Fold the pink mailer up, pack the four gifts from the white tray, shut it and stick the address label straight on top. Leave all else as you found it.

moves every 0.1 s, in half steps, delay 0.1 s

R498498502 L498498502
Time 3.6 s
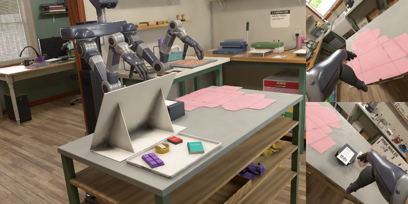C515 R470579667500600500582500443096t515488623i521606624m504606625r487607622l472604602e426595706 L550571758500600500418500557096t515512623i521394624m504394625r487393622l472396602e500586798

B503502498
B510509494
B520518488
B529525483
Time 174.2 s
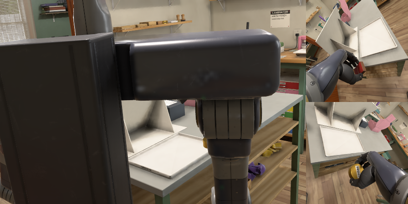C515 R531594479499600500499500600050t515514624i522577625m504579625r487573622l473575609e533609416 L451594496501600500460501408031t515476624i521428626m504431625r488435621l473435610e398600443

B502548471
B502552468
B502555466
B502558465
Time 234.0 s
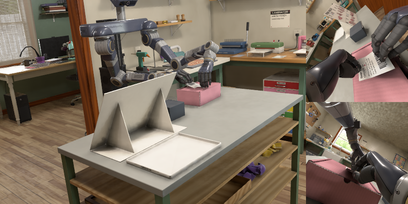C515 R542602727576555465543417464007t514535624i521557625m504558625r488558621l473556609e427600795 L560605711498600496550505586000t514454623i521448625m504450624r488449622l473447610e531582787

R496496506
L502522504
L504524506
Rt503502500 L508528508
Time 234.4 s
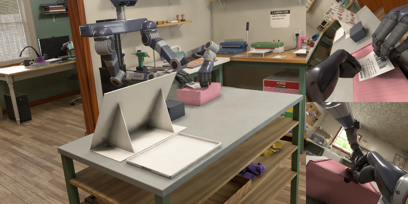C515 R541602727576555465543417464005t515537623i521557625m504558625r488558621l473556609e426600796 L560605711498600496550505586000t514454623i521448625m504450624r488449622l473447610e531582788

R500498502504500506500 L508528506t503483493
R500498502511500511500
R498496502513500515500e469550416
R496498504515500517500
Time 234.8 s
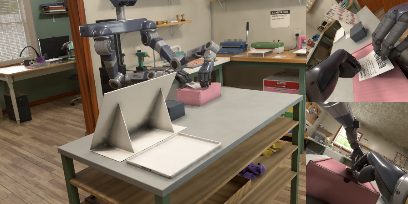C515 R541602728573559467547421461004t516538623i521557625m504558625r488558621l473556609e423605789 L560605711498600495550505586000t514453623i522448625m503450625r488449622l473447610e531582787

R496498506515500515500t501499500m500501500r500501500l500501500 L506528506
R496500506511500513500t498497500i500502500m500502500r500502501l500506500
R496500506509498512500t498496501i500502501l500506500
R494500506507498510500t498496501i500503501m500502501r500502501l500506500
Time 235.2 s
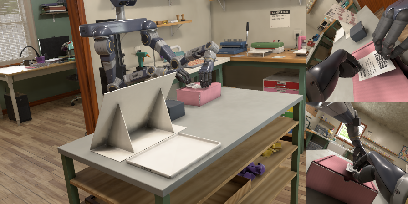C515 R540602729566570473555431453005t517538623i521557624m504559624r488559621l473557609e422610778 L561605711498600495550505586000t514453623i522448625m503449625r488449622l473447610e531582788

hold
R500500500
hold
hold
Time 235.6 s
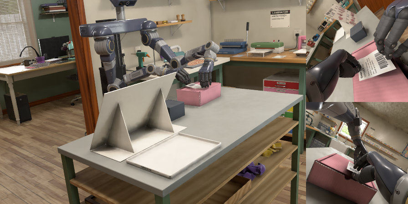C515 R539602730563574476558435452011t515534624i521560625m504560625r488560622l473563609e422610776 L561605711498600495550506586000t514453623i522448625m503449625r488449622l473447610e531582787

hold
hold
R504502498
R506502498
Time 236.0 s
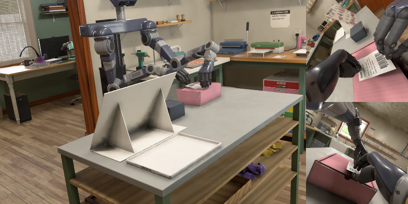C515 R539602730563574476558434452011t515534624i521560625m504560625r488560622l473563609e422610776 L561605711498600495550506586000t514453623i522448625m503449625r488449622l473447610e531582787

hold
hold
R496498498t500499500i500501500r500501500
R473480483494500496500t500491500i500509500m500509500r500509500l500509500 L497526510
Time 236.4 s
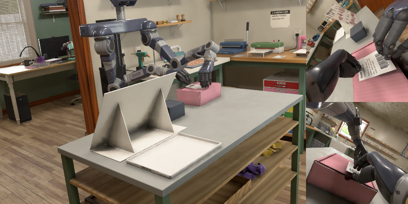C515 R539602730563574476558434452011t515534624i521560625m504560625r488560622l473563609e422610777 L561605711498600495550506586000t514453623i522448625m503449625r488449622l473447610e531582787

R450462469487500491500t500496500i500504500m500504500r500504500l500504500 L487524513504498500500
R448464467487498491500t500489500i500511500m500511500r500510500l500510500e444516437 L481524515
R456472470490498493500t500487500i500513500m500513500r500510500l500512500e461504476 L477524519
R458476474490498495500r500511500 L479524519
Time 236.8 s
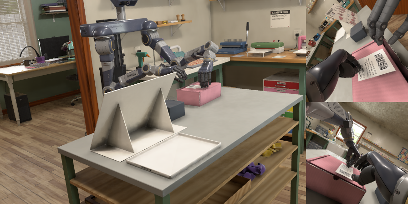C515 R531596724567569471555428457024t515527624i521567626m504567626r488567622l473569609e413614766 L560605711498600494549506587000t513453623i521448625m503449625r488449622l473447610e530584789

R465484478492500496500r500508500 L483524517
R481494487t500497500e486500493
Rl500501500e490506469
Re492506468
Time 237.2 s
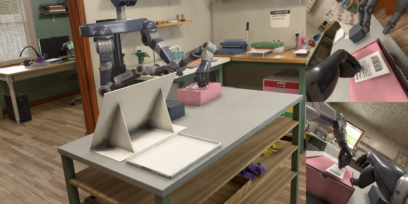C515 R525592719569565468553424461048t515516624i521578626m504579625r488578622l473580609e408613767 L557605713498600494549506587000t513453623i521448625m503449625r488449622l473447610e529587790

Re495504474
Re495504476
Re497502478
Re497502480
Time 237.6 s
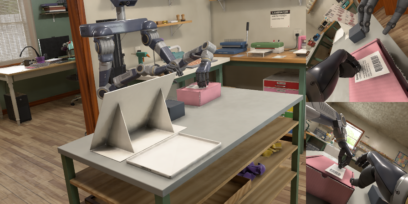C515 R525592719569565468553425461049t515515624i521579626m504579625r488579622l473581609e406614761 L557605713498600495549506587000t513453623i521448625m503449625r488449622l473447610e529587790

hold
Re497502486
hold
Re499502486
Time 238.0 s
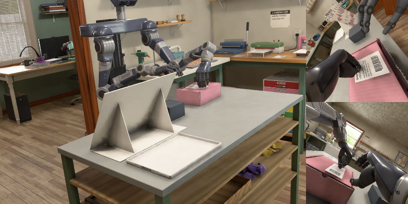C515 R524592719569565468553425461049t515515624i521579626m504579625r488579622l473581609e406614758 L557605713498600495549505587000t513453623i521448625m503449625r488449622l473447610e529587790

hold
Re499500488
hold
Re497500488
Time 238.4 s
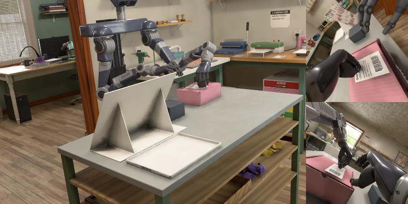C515 R524592719569565468553425461049t515515624i521579626m504579625r488579622l473581609e405614755 L557605713498600495549505587000t513453623i521448625m503449625r488449622l473447610e529587790

R498500498
Re499502488
hold
hold
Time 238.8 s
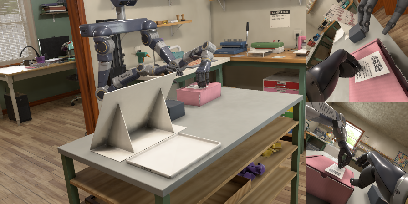C515 R524592719569565468553425461049t515515624i521579626m504579625r488579622l473581609e405614753 L557605713498600495549505587000t513453623i521448625m503449625r488449622l473447610e529587790

Re499500488
hold
Re499500488
hold
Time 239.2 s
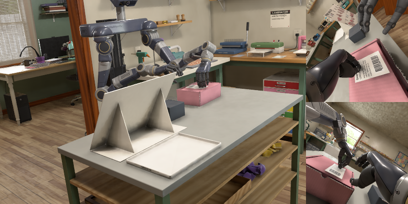C515 R525592719569565468553425461049t515515624i521579626m504579625r488579622l473581609e405614751 L557605713498600495549505587000t513453623i521448625m503449625r488449622l473447610e529587790

Re499500488
R485498489496500498500t500493500i500507500m500507500r500508500l500507500 L489524513
R456490470492498494500t500492500i500508500m500508500l500506500e444486473 L477524525
R431480452487498491500t500494500i500506500m500506500l500505500 L466526534
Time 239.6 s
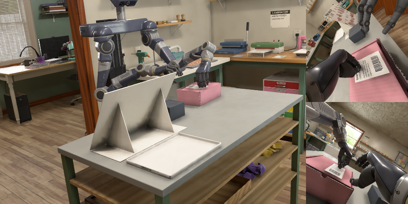C515 R523592718569564468553424462051t515514624i521580626m504580626r488580622l472583610e403614748 L557605714498600494549506587000t513453623i521448625m503449625r488449622l473447610e528587790

R423472450485498489500t500489500i500510500m500510500r500510500l500507498 L462528538
R423468446485498489500t500494500i500506500m500505500r500505500l500506498 L462528538m501504498
R425466444485498491500t500488500i500512500m500512500r500512500l500509496 L464530536
R439474453488500493500l500507497 L466528534
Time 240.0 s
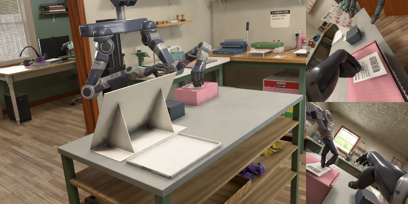C515 R507586706575555463547417471074t515503625i521591626m504591626r488592622l472592608e384607743 L550605719499600494549506587000t513453623i521448625m503449625r488449622l473447610e524593794

R471488478494500496500 L470528532
L475528525
L485528519
L497516526t504486494i499508497m501502498r500498500l499499500
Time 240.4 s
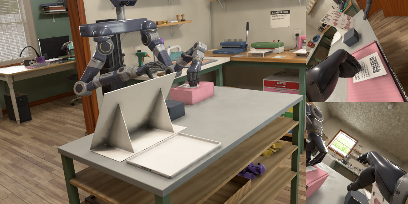C515 R499582700577550460544414476090t515495624i521600626m504599626r488600622l472599605e376602744 L545605724498600494549506587000t513453623i521448625m504449625r488449622l473447610e521597797

L511492553t503501498i500497499m500493500r500492500l498491501
L522470577t502508500i500497499m500495500r500493500l499493500
L527454585t501521502i500489501m500487501r500489500l500486500
L527454589t501513503i500494501m500495501r500495500l501496499e536494540
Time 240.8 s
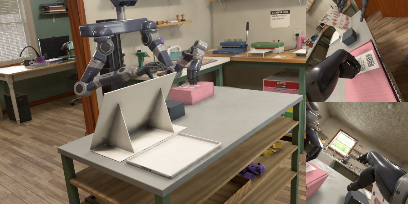C515 R500582700577551460544414476090t515495624i521600626m504599626r488600622l472599605e376603744 L547603733498600496549504587000t514455622i521445625m504444625r488443622l471441610e522598800

L525460589t500515501i500489500m500489500r500489500l500490499e550492563
L525462593t500505500i500496499m500496500r500495500l501497499e559488585
L523460597t500512500i500488500m500488500r500488500l500489500e562480601
L522460599t500503500i500497500m500497500r500497500l501497500e554472607
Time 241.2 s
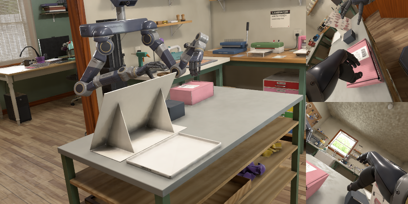C515 R500582700577550460544414476090t515495624i521600626m504599626r488600622l472599605e376603744 L552593753498600496549504587024t515472624i521434625m504434625r488433622l472431609e532597813

L521460597t500510500i500490500m500490500r500490500l500491500e546464604
L523462595t500504500i500497500m500497500r500497500l500496500e536460600
L525466593t500512500i500488500m500489500r500489500l500489500e526460599
L520474575t500517500i500483500m500484500r500486500l500484498e514466577
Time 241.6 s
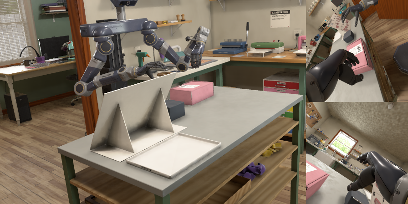C515 R500582700576550460545414476090t515495624i521600626m504599626r488600622l472599605e376603744 L558585774498600496549504587041t515481625i521425625m504425625r488424622l473423609e542590836

L508488540t500524500i500476500m500477500r500481501l500480495e506482538
Lt501522499i500477499m500477500r500478500l499481493
Lt500515498m500484499r500485499
Lt500507498r500489499l500494497
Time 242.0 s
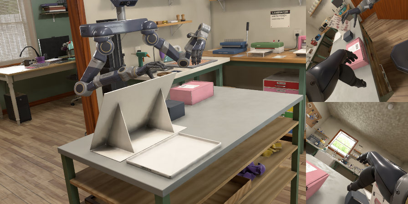C515 R500582700576551460545414476090t515495624i521600626m504599626r488600622l472599605e376603744 L561582784498600496549504587089t515505625i521400626m504402626r487404623l472401605e543586847

Lr500495499
Lm500499500
R494498502
R494498502
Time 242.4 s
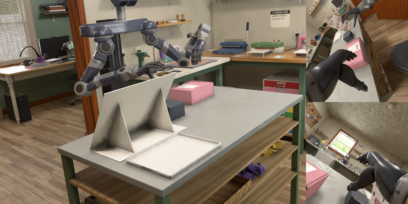C515 R500582700576551460545414476090t515495624i521600626m504599626r488600622l472599605e376603744 L561582784498600497549504587096t515512623i521395624m504394625r487393622l472396602e544585847

hold
L498498500
hold
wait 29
L480508459t500489501i500510501m500506500r500506500l500504502e506490502
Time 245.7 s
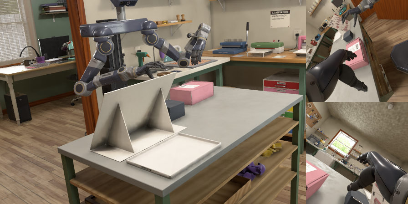C515 R499582700576551460545414476090t515495624i521600626m504599626r488600622l472599605e376603744 L561582784498600497549504587096t515512623i521395624m504393625r487393621l472396602e544585847

L461518418500502500500t500483501i500516501m500512500r500512500l500509505e516478501
L453524405i500515501m500512500r500512500l500508504e522472493
L450526403t500494500i500505500m500505500r500505500l500500501e518484471
L450530403500502498500t500493500i500506500m500505500r500505500l500502501e511498449
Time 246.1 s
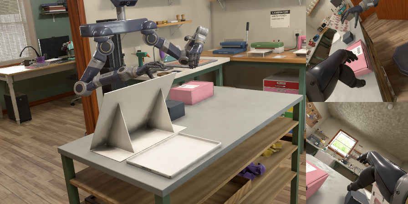C515 R499582700576551460545414476090t515495624i521600626m504599626r488600622l472599605e376602744 L553586767498600497550503586073t515496624i521410625m504405625r487405622l472404606e547581846

L451534405t500492500m500505500r500505500e505506442
L447536409i500505500m500505500l500504502e499510442
L445540415498500500500t500495500i500505500m500505500r500505500l500504502e495512444
L452544429t500496500i500505500m500505500r500505500l500504502
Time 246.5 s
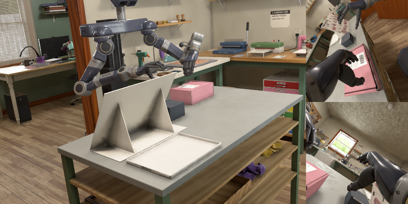C515 R499582700576551460545414476090t515495624i521600626m504599626r488600622l472599605e376602744 L542594746498600498551503586061t515488624i521415625m504410625r487410622l472405607e548582834

L463544446i500505500m500505500r500505500l500504502
L472542464t500497500i500505500m500505500r500505500l500504501
L481538479t500497500i500505500m500505500r500505500l500505501
L489530491t500497500i500505500m500505500r500505500l500505500
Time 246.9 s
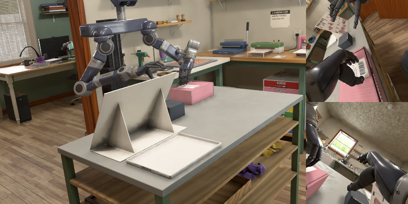C515 R499582700576551460545414476090t515495624i521600626m504599626r488600622l472599605e376602744 L535603734498600498551503586051t515485624i521422625m504416625r487416622l473411609e546585826

L494522496t500497500i500505500m500505500r500505500l500505500
L496516502i500505500m500505500r500505500l500504500
L498516502500502500500i500505500m500505500r500505500l500505500
Li500505500m500505500r500505500l500505500
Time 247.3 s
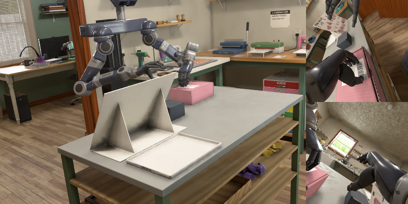C515 R499582700577550460544414476090t515495624i521600626m504599626r488600622l472599605e376602744 L534606734499600497551503586044t514484624i521428625m504422625r488422622l473417609e544587825

R500500500 Lt501496500i500505500m500505500r500505500l500504500
Li500505500m500505500r500505500l500505500
L500512502i500505500m500505500r500505500l500505500
L502510500t500500501i500505500m500505500r500505500l500505500
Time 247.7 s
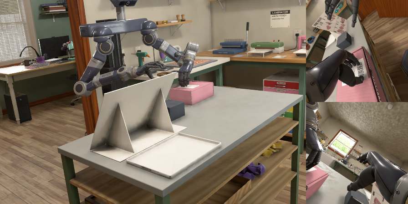C515 R499582700577550460544414476090t515495624i521600626m504599626r488600622l472599605e376602744 L534606734499600498552502586038t515484624i521434625m504428625r488428622l473423609e545586825

L508510496i500505500m500505500r500505500l500505500
L513508487i500505500m500505500r500505500l500505500
L521510481i500505500m500505500r500505500l500505500
L525510479t498499500i500505500m500505500r500505500l500505500
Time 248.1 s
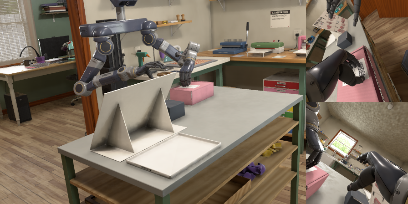C515 R499582700577550460544414476090t515495624i521600626m504599626r488600622l472599605e376602744 L536606731499600498552502586034t517486625i521440626m504434625r488435622l473430609e545586824

L529510478i500506500m500505500r500505500l500505500
L529512476i500506500m500505500r500505500l500505500
L529510478i500506500m500505500r500505500l500505500e505488488
L525510481m500505500r500505500l500505500
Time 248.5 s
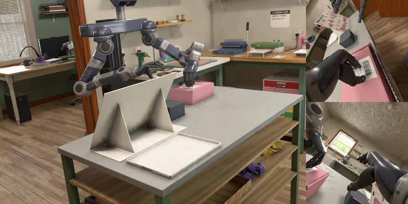C515 R499582700577550460544414476090t515495624i521600626m504599626r488600622l472599605e376602744 L541605727499600498551502586028t521486625i521447626m504441625r488441622l473436609e547583819

L519512487m500505500r500505500l500505500
L516512493m500505500r500505500l500505500
Lm500505500r500504500l500505500
Lt495490499i500503499m500500499r500503500l500506500
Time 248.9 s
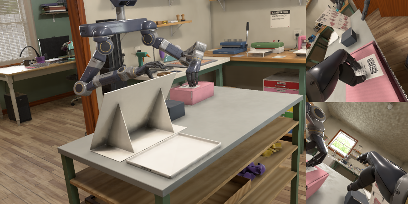C515 R499582700577550460544414476090t515495624i521600626m504599626r488600622l472599605e376602744 L544605724499600498551502586022t521485625i521450626m504447625r488447622l473442609e548580817

Lt495481497i499506497m500502498
Lt496474495i499510496m500503498
Lt497476495
Lt499484496i500504498m500504499
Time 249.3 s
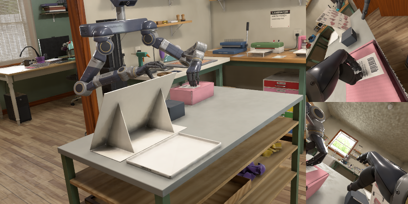C515 R499582700576550460545414476090t515495624i521600626m504599626r488600622l472599605e376602744 L545606724499600498551503586000t517469622i520457623m504450623r488449622l473447609e548580817

L498506502t500489497i500497498m500498500r500494500l500494500
L491492511496496502500t500491498i500496499m500496501
L481476519494488502500t500494499i500496500
L466470534488480501500t500496500
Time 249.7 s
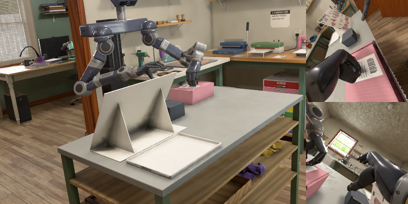C515 R499582700576551460545414476090t515495624i521600626m504599626r488600622l472599605e376602744 L543605725498600496549505587000t516462621i521451623m504449623r488444622l473442609e547581818

L449476551484472501500t499505503i500493502m500495502
L510502493504506500500t499502503
Lt499504502i500496501m500497501
Lt500495499i500503500m500501500
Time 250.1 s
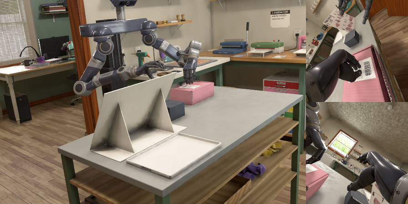C515 R499581701577550460544414476090t515495624i521600626m504599626r488600622l472599605e375602744 L542602727499600494545506589005t515465624i521445625m504444625r488443622l473441609e546585824

Lt501487496i500507498m500504499
L496496504t502485494i499508497m500504498
L489496511496496500500t501491497i500504498m500502499
L464494534488480501500t500505503i500496501m500496501
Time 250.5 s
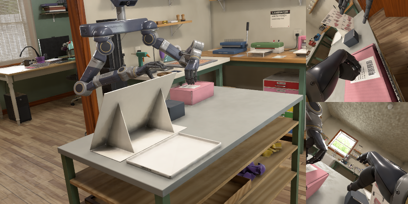C515 R499582700577550460544414476090t515495624i521600626m504599626r488600622l472599605e375602744 L542603727498600494546506589000t515457621i521448624m504448624r488443622l473441609e547583821

L437490560482464501500
L424484572478458501500
L428488568478460501500e402576572
L439498558480464501500t500501500e399562564
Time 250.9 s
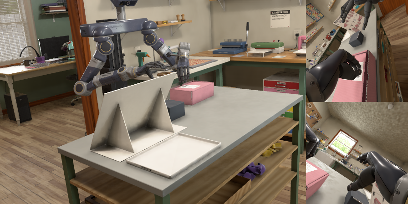C515 R499582700577550460545414476090t515495624i521600626m504599626r488600622l472599605e375602744 L528600739501598479520520596003t515462625i521444625m504444625r488443622l473441609e534597835

L447506551484466501500e381556555
L460512540488472503500e378544539
L475512521490482501500e399526524
R497494512 L493494510498502498500 B499500500
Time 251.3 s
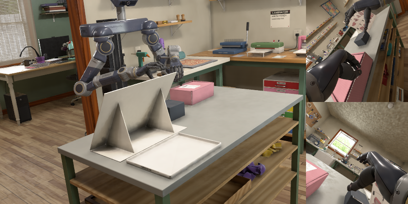C515 R499583699576551460545414476090t515495624i521600626m504599626r488600622l472599605e375602744 L521601745505596471503529596004t515463625i521444625m504444625r488443622l473441609e514608845

L494494508498500498500
hold
L498498504500500500500
R498498504
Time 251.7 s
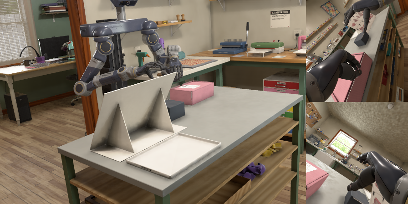C515 R499582700576551460545414476090t515495624i521600626m504599626r488600622l472599605e375602744 L521601746505595471504529596004t515463625i521444625m504444625r488443622l473441609e514608846

R498494504 L498496504
R498484504e500484496 L500486504e500484500
R500468504e500468502 L500468504e498466502
R500456502e502458498 L500456500e504456500
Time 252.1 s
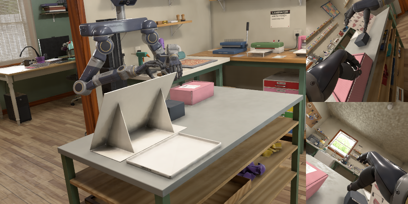C515 R499579701576550460544414476090t515495624i521600626m504599626r488600622l472599605e375601743 L520598747505595470503529596004t515463625i521444625m504444625r488443622l473441609e514607846

R500450500e501456486 L500450500e514454497
R498450500e499458486 L500450500e512456497
R498456500e500460498 L500458500e502460500
R498458502e502460502 L498460502e498460502
